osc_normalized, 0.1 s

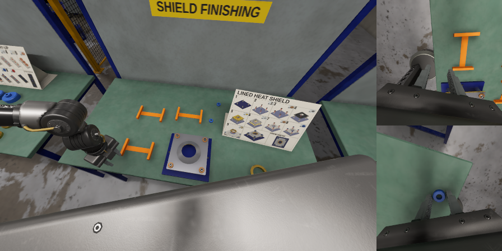R 63 -647 14, 0 0 -100, -99 -17 0, 36. L 362 279 192, 0 0 -100, 82 -57 0, 42. Base. Head -10 58. Camera 118 -12 774, 52 -9 -85, -17 -98 0

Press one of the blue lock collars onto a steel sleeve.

[0.000, 0.000, 0.000, 0.000, 0.000, 0.000, 0.94, 0.000, 0.000, 0.000, 0.000, 0.000, 0.000, 0.24, 0.000, 0.000, 0.000, 0.000, 0.000]
